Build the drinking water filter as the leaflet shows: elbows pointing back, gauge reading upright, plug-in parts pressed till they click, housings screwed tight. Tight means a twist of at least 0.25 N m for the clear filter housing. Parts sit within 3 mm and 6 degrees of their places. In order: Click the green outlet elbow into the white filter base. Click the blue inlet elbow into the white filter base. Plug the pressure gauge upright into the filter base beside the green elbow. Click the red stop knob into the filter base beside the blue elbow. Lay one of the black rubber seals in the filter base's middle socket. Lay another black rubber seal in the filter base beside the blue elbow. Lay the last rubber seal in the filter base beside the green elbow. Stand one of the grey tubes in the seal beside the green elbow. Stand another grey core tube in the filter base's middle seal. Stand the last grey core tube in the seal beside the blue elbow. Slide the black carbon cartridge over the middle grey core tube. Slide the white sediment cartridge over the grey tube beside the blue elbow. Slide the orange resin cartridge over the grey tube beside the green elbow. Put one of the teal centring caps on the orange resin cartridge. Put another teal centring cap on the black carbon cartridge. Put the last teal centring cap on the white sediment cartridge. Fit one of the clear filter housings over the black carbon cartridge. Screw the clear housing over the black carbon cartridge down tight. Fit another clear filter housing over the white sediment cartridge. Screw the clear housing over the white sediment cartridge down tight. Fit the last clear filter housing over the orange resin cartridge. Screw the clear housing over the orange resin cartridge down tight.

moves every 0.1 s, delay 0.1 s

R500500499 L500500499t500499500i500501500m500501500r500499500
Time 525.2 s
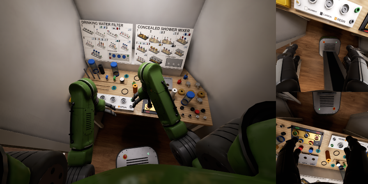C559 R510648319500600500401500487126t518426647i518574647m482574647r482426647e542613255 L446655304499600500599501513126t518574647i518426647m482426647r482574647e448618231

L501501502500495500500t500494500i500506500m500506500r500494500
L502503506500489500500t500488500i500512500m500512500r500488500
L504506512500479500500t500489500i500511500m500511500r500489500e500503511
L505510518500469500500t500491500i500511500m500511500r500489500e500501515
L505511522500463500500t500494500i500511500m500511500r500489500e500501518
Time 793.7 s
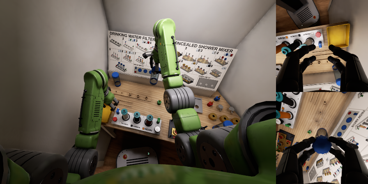C559 R527633368500600501488499599036t519474646i518526646m482527646r482472646e538600297 L455657318501600500408501539034t519525647i518475646m482475646r482525647e448617244

R512490493499538500500
R512490494500538500500
R511492494500534500500
R508493495500526500500
R505495497500516500500
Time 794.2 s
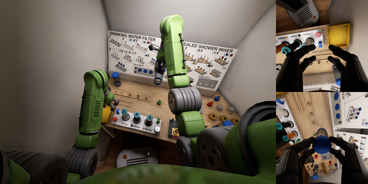C559 R532629366500600501549499587036t519474646i518526646m482527646r482473646e540595294 L455657318501600500408501539034t519525647i518475646m482475646r482525647e448617244

hold
hold
hold
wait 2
R499499498
hold
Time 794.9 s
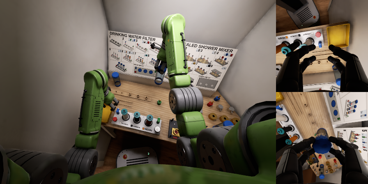C559 R533629366500600501553499585036t519474646i518526646m482527646r482473646e541595294 L455657318501600500408501539034t519525647i518475646m482475646r482525647e448617244

hold
hold
B500500497
B498500489
B496500477
R501499498500501500500 B493500464
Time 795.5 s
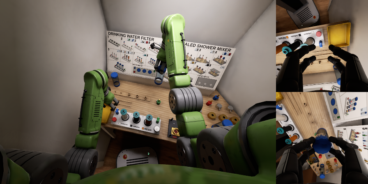C559 R533629365500600500553499585036t519474646i518526646m482527646r482473646e541594293 L455657317501600500408501539034t519525647i518475646m482475646r482525647e449617243

B491501453
B490501443
B489501434
Ri501471489m501469488 B487501428
Ri501471489m501469488r501531487 B486501424
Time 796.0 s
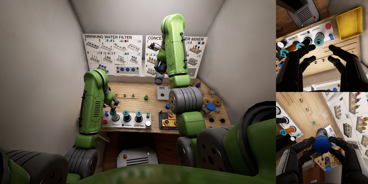C559 R533629365500600500554500584036t519474646i518526646m482527646r482472646e541594294 L455657318501600500408501539034t519525647i518475646m482475646r482525647e448617243

B486501421
B486501420
B486501423
B487501427
B488501432
